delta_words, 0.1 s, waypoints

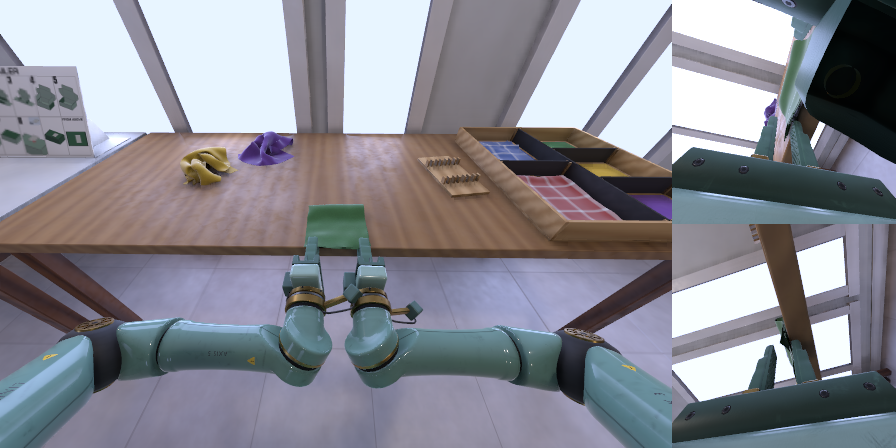R 59 372 332, 0 5 100, -5 100 -5, 23. L -49 368 334, 1 4 100, 5 100 -4, 20. Base. Head 0 42. Camera 383, 0 67 74, 100 0 0

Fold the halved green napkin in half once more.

R up 2 away 2 tipaway 1 close 5 L tipaway 0 close 6 B499500500 E501500
